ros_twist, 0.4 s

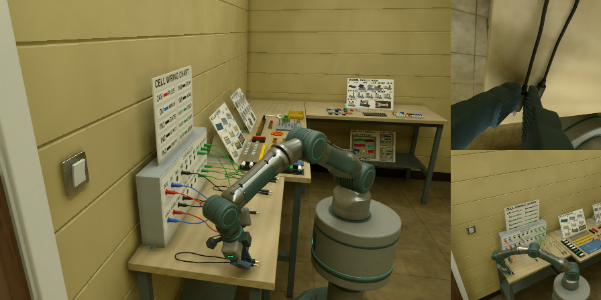R 347 514 29, -20 -40 -90, 10 -92 38, 8. Base. Camera 125 1365 716, 30 -89 -34, -95 -32 0

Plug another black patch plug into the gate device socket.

twist: {linear: {x: -0.001, y: 0.008, z: 0.030}, angular: {x: 0.00, y: 0.00, z: 0.00}}
gripper: {position: 0.007}
cmd_vel: {linear: {x: 0.000, y: 0.000}, angular: {z: 0.000}}
